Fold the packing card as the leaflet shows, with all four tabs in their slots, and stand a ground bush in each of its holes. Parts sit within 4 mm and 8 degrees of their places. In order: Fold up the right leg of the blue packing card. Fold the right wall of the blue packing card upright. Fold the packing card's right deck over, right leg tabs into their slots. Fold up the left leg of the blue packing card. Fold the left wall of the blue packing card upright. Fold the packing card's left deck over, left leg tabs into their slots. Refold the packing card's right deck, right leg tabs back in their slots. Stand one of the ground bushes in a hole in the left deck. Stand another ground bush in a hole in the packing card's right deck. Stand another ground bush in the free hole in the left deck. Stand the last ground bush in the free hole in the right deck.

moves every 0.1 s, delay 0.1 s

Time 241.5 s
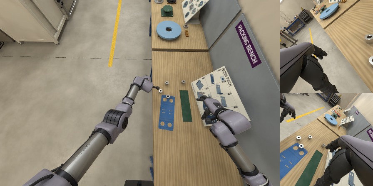C569 R593660285500600500504500600096t515488623i526605624m505606625r484606622l460602603e616621182 L515708348500600500496500400096t515512623i526395624m505394625r484394622l460398603e472623263 E502569

hold
L500500501
L498500503502499499500
L494500508506498499500
L489501511509497498500
L487498516513496496500
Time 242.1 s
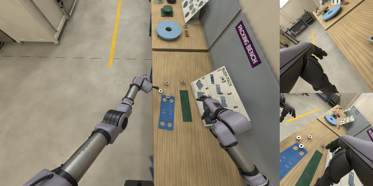C569 R593660285500600500504500600096t515488623i526605624m505606625r484606622l460602603e616621182 L514708351501600506498506400096t515512623i526395624m505394625r484394622l460398603e471624262 E502569

L485497518516496495500
L483495518518497494500
L482492518521499492500
L482490515522501491500
L485488509522505489500
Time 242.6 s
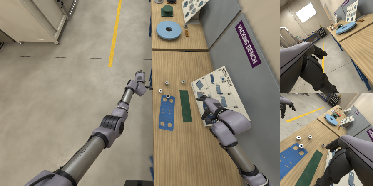C569 R593660285500600500504500600096t515488623i526605624m505606625r484606622l460602603e616621182 L505705362512592538505537407096t515512623i526395624m505394625r484394622l460398603e466630257 E502569

L487485503522510488500
L490482496520515489500e485517480
L492476492520519492500e485516480
L494469488519524495500
L492464484518527500500
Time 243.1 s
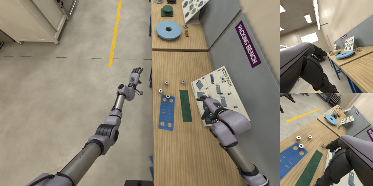C569 R593661285500600500504500600096t515488623i526605624m505606625r484606622l460602603e616621182 L501694362541568561494569428096t515512623i526395624m505394625r484394622l460398603e458639248 E502569

L491462479517530504500
L490467473514530508500
L486474467512531512500
L483483462508530515500
L478490457504530517500
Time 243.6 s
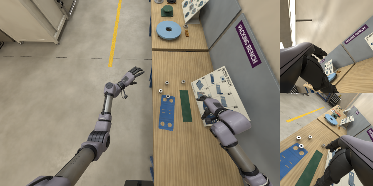C569 R593660285500600500504500600096t515488623i526605624m505606625r484606622l460602603e616621182 L496677348563561548452579463096t515512623i526395624m505394625r484394622l460398603e448645241 E502569

L473497455500527519500
L468501457497524521500
L465503458495521522500
L463502462494518521500
L463502465493515520500
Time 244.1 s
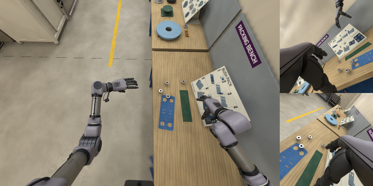C569 R593660285500600500504500600096t515488623i526605624m505606625r484606622l460602603e616621182 L479678323550584519416553490096t515512623i526395624m505394625r484394622l460398603e437647235 E502569

L464501470493512519500
L467499474494509517500
L472498479495506514500
L478498484495505511500
L484498489496504508500
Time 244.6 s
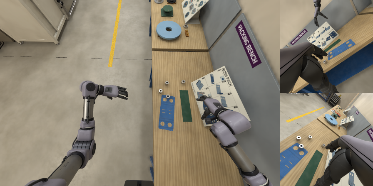C569 R593660285500600500504500600096t515488623i526605624m505606625r484606622l460602603e616621182 L460678308523597503403523502096t515512623i526395624m505394625r484394622l460398603e430647232 E502569

L491498494498502505500
L497500497
hold
hold
hold
R500501500 L501501501
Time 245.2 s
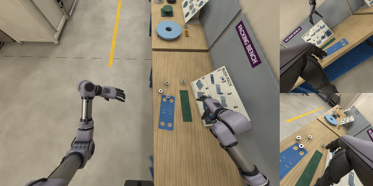C569 R593660285500600500504500600096t515488623i526605624m505606625r484606622l460602603e616621182 L456678305517598499402517504096t515512623i526395624m505394625r484394622l460398603e428647231 E502569

R500506500e500506500 L500505500e501506500
R500513500e501513500 L500512500e500513500
R500520500e499520500 L500520500e500520500
R500525500e495527499 L500525500e501521500
R500526500e493528499 L500526500e501521499
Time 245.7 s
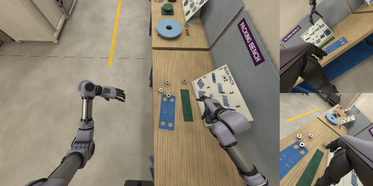C568 R596666290500600500503500600096t515488623i526605624m505606625r484606622l460602603e620626187 L460684309517598499402518503096t515512623i526395624m505394625r484394622l460398603e432651235 E502569

R500523500e497524499 L500523500e501521499
R500519500e501520500 L500520500e500521500
R500521500e500521500 L500521500e500521500
R500521500e500521500 L500521500e500521500
R500521500e499522500 L500521500e500521500
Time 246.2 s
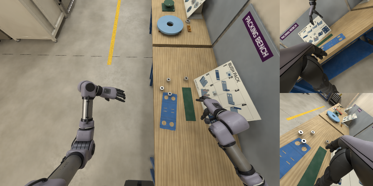C568 R591664289500600500504500600096t515488623i526605624m505606625r484606622l460602603e612624186 L455682310517598499402517504096t515512623i526395624m505394625r484394622l460398603e427648236 E502569

R500519500e501520500 L500519500e500521500
R500520500e500520500 L500520500e500520500
R500519500e501519500 L500520500e500520500
R500517500e504516501 L500517500e500521500
R500511500e509509502 L500510500e499518501
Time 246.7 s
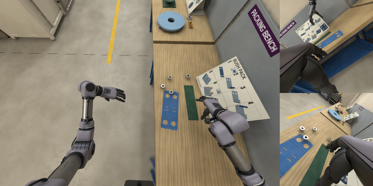C568 R596662289500600500502500600096t515488623i526605624m505606625r484606622l460602603e618623186 L459680308518598500402518502096t515512623i526395624m505394625r484394622l460398603e433647234 E502569

L500504500
hold
hold
hold
hold
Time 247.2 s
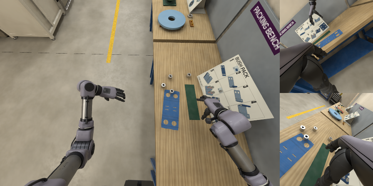C568 R597657295500600500501500600096t515488623i526605624m505606625r484606622l460602603e624618193 L461675312517598500402517501096t515512623i526395624m505394625r484394622l460398603e434644237 E502569

hold
Rm500490500r500497501
Rm500466493r502477499l503488505
Rm500445471r505442480l509458503
Ri500499500m500450457r505439455l513438480
Rm500471460r503459449l510450456
Rm500491478l504477455
